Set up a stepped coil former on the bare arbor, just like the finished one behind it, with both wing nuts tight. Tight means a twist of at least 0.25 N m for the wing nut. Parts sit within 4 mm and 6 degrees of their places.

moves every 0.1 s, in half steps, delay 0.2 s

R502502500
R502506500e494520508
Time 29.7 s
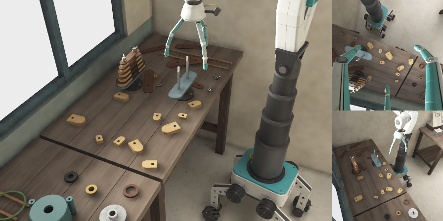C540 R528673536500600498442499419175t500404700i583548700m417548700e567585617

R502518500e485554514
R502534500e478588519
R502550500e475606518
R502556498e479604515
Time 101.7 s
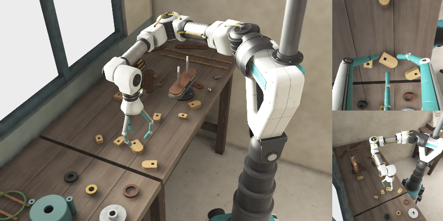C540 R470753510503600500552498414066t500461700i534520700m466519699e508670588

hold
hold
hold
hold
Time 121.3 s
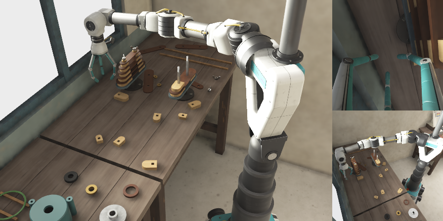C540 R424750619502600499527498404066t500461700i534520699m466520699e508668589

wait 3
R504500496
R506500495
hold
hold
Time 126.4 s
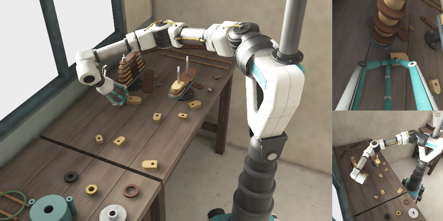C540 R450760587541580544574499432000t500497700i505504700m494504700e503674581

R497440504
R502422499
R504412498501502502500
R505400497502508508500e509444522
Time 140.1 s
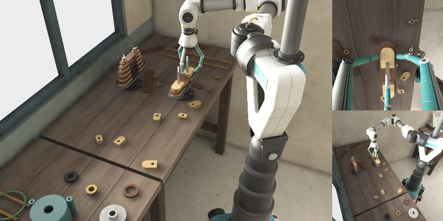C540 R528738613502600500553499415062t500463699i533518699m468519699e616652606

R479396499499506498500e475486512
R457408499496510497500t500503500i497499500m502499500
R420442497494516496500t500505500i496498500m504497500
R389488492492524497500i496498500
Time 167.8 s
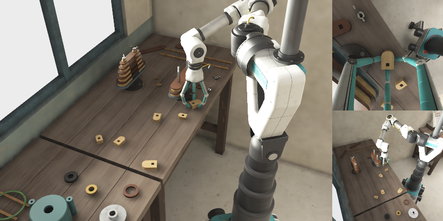C540 R534761575501600498495498400039t500473699i522514699m479512699e605652610

R498458501
R499470498
R501486497
R501498497i496493498
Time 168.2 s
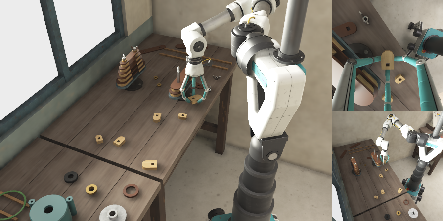C540 R534754575501600498495499400039t500473699i523514699m479512699e609651609

hold
hold
R499494498i495494499m503498499
R499482498
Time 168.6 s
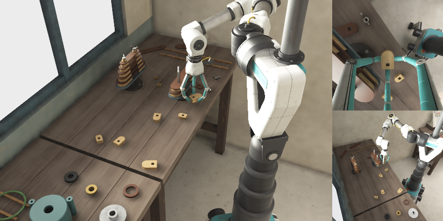C540 R534753575501600498495498400039t500473699i523513699m479512699e609650609

R501454497m501499500e524500490
R503430496500498500500
R504408503500496500500
R503400514500490500500e536486482
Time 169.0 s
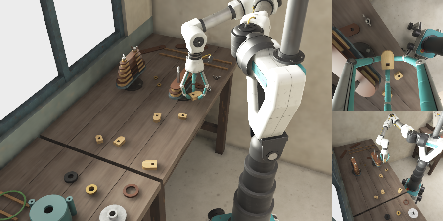C540 R534748575501600498495498400039t500473699i523513699m480512699e611650608

R498398541500476500500e533488481
R495400572500460500500e531492482
R495400598502442499500e524492486
R496406614502434499500e515492490
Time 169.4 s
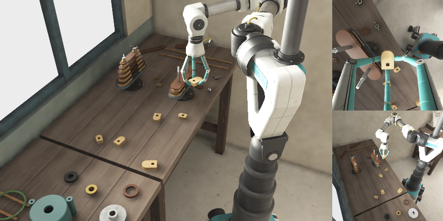C540 R534730580501600499505498400039t500473699i523513699m479512699e617648605

R498424608501436497500e505494497
R497446593499444498500e496494502
R498476563500460500500e496500502
R496500538503476501500
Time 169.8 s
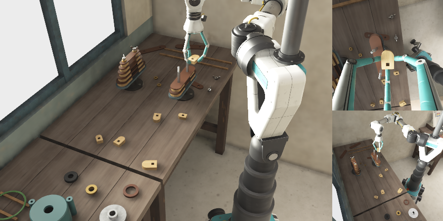C540 R532714600502600499542498409039t500473699i523513699m479512699e621647603

hold
R499506503
R499502498
hold
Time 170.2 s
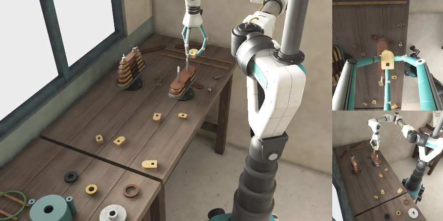C540 R532713607502600500554498416039t500473699i523513699m479512699e620647603

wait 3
R496502502
R492504506
R484508517499500498500
R478510522
R478508522
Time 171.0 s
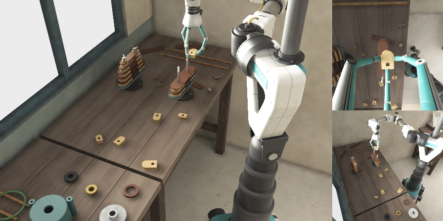C540 R531713608502600500554499416039t500473699i523513699m479512699e620647604

R483506515
hold
hold
hold
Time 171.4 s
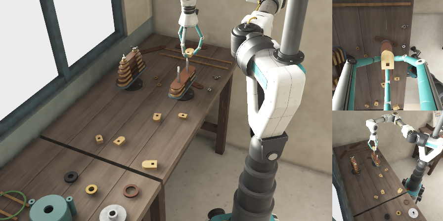C540 R528714612503600499554498416039t500473699i523513699m479512699e616646606

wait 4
R499502498502500499500
hold
R498508496
R500514496
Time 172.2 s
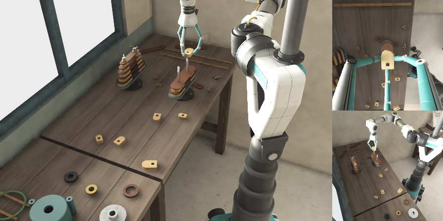C540 R527714612503600500554498416039t500473699i523513699m479512699e615646606

R500520496
R501520497e496510502
R499522498
R498526496
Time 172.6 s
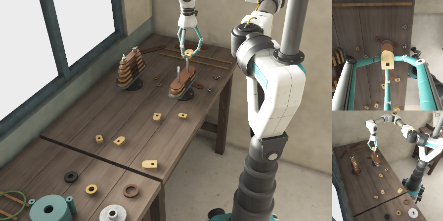C540 R527716612503600500554498416039t500473699i523513699m479512699e615646606

R500530496
R498532496
R499546498
R500560500e493514504
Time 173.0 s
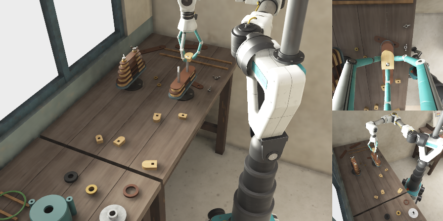C540 R527721612503600500554498416039t500473699i523513699m479512699e615647606

R500566500e493516504
R500560500e493516504
R499542498
R501528497t500503499i496496498
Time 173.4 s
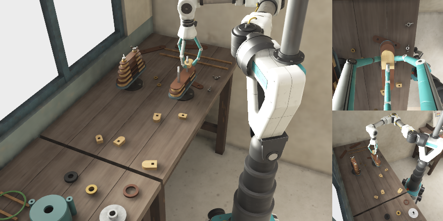C540 R527730612504600500554498416039t500473699i524514700m480512699e615649606

Rt500501500i499499500
Rt500499500i501500500m499500500
Rt500499500i501500500m499501500
Rt500498500i502501500m498501500
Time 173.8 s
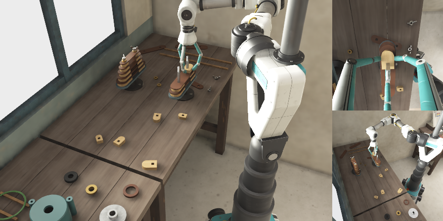C540 R527736612503600500554498416039t500473699i524514699m479512699e614650607

Rt500497500i502501500m497502500
Rt500495500i505502500m493504500
Ri504502500
hold
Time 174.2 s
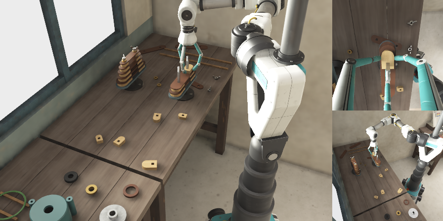C540 R527736612503600500554498416044t500470699i526515700m477513699e614650607

Rm498501501
hold
hold
R498494496
R498482496
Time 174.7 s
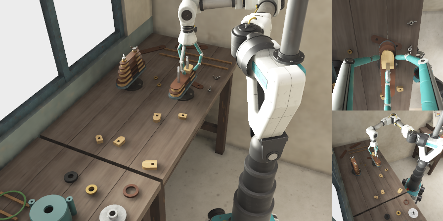C540 R527736612503600500554498416055t500466699i530517700m470517700e614650607

R496454493500498500500
R495426485500494500500e498494501
R487404460500484500500e491490504
R479396430499470498500e477490512
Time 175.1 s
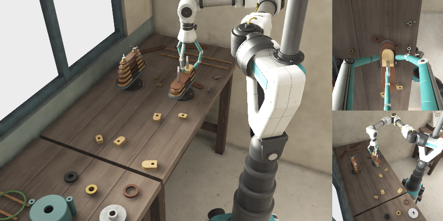C540 R527731612503600500555499416055t500466699i530517700m470517700e614649606

R470404399499456498500e456490519
R461420376499446498500e435496527
R458448365499442498500e418502532
R456474361497440499500t500498501i502501500m498501500e404504532
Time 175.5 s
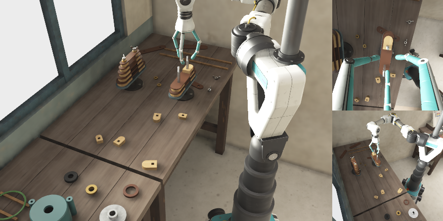C540 R523713599503600501570498429055t500466699i530517700m470517700e611647608

R456494361497438499500e392504529
R457502363497438499500t500498500e379510526
R456504366498438501500
R454504367498440501500
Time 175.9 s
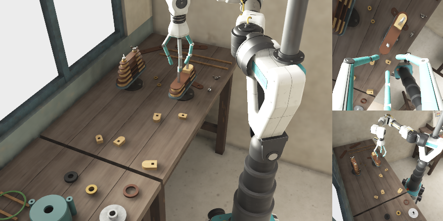C540 R515708574503600502592498460059t500464700i531518700m469518700e594647613

R455504364498440501500
R456506361497440499500
R456520361497438499500
R456540361498438501500
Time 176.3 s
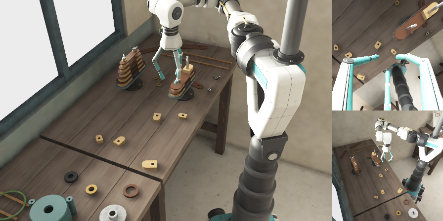C540 R506709550502600502600498497059t500464699i531518700m469518700e566649615

R458568360498440501500
R459588359498440501500e348538428
R459602359498440501500
R458606360497438504500
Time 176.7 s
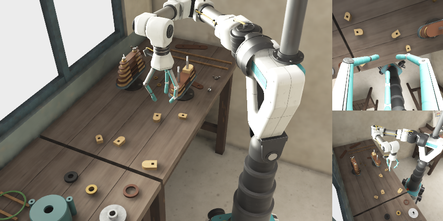C540 R498717525502600503594497535059t500464699i531518700m469518700e533654607

R458608365496438502500
R459608368496440502500
R464604382498446501500
R471596401499454503500e443546417
